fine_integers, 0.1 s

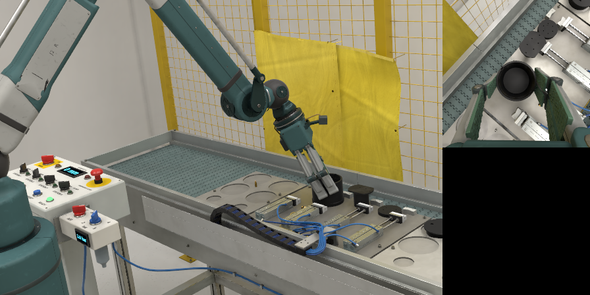R 479 -792 58, -4 -41 -91, -99 11 0, 90. Camera -1254 -676 753, 95 10 -31, 6 -99 -12
47941,-79178,5792,18606,-20839,4097,9016

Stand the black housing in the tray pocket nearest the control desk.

48061,-78978,8292,18611,-20847,4063,8051
